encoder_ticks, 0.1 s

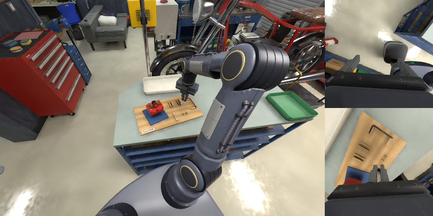R joints -1 13 -26 99 -15 61 47, 398 -399 136, 0 -1 -100, -90 -43 1, 8. L joints 12 -5 -1 93 -20 88 -13, 335 379 286, 0 0 -100, 0 -100 0, 110. Torso joints 530. Base. Head -30 51. Camera 37 -38 658, 54 -32 -78, -50 -87 0
2033,2201,1747,3177,1882,2743,2579,8,2183,1989,2040,3101,1825,3053,1903,110,530,0,0,2048,1706,2628

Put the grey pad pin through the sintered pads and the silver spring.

2010,2257,1800,3125,1887,2763,2479,0,2183,1989,2040,3101,1825,3053,1903,110,530,0,0,2048,1706,2628
